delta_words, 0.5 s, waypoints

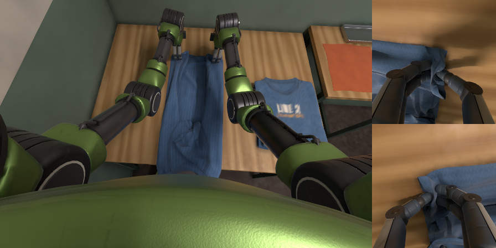R 152 708 627, -4 99 -12, -7 -12 -99, 3, tips 0 -10 144, 12 10 145, -12 10 145. L -40 708 645, 2 99 -12, 8 12 99, 6, tips 0 12 145, 12 -11 146, -12 -11 146. Base. Camera 727, 0 94 35, 100 0 0

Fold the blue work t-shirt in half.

R down 3 near 5 tipaway 0 close 3t500522488i500484493m500483493 L down 1 near 4 tipaway 0 close 6t500476486i500519491m500520491 B500500500
